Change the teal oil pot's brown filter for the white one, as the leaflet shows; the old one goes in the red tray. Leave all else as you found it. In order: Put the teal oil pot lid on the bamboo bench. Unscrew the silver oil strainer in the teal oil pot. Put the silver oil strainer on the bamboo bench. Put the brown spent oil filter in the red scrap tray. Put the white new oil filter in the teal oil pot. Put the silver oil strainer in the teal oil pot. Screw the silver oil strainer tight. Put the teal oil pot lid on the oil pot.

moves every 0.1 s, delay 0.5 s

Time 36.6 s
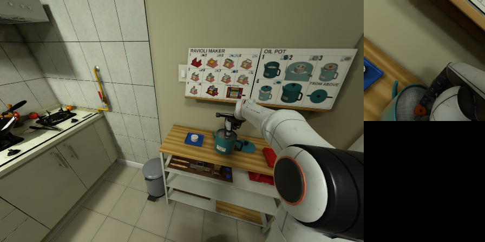C532 R570624409500600503522497597009t521543677i523586678m509562599r486557588l470557579e547541274

R499501499499515499500
R499501499499515500500m500501497r500502498l500501498
R500500499500515500500
R500500499500513499500
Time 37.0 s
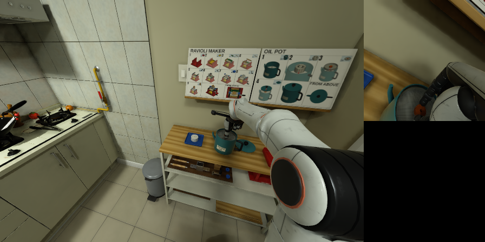C532 R570624409500600503545497589009t521544676i523586679m509562594r486558583l470558575e545541274

R499500499499509499500
R499500499499501500500
R500501499500492500500
R500501499500487500500
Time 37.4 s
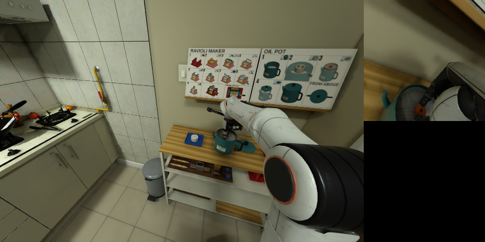C532 R571624409501600503565497576010t521544676i523586679m509563590r486560580l469559572e544541276

R500501499500483500500
R500501499500482501500
R500501499500482501500
R500501498500482501500
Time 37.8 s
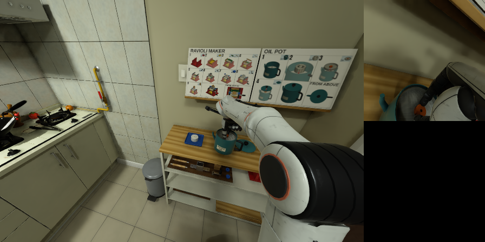C532 R571624409501600503568497573010t521544676i523586679m509563590r486560580l469560572e544542278

R500500498501483500500
R500500499501490500500
hold
hold
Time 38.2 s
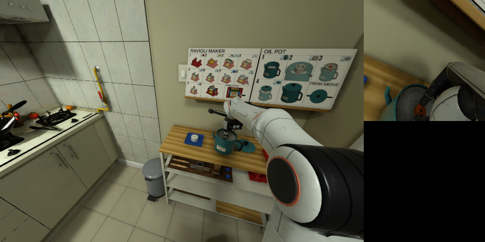C532 R570624409501600502544498590010t522544676i523586679m509563590r486560580l469560572e545541274

R500501499500492501500
R500501499500485501500
R500500499500483501500
R500500499500482501500
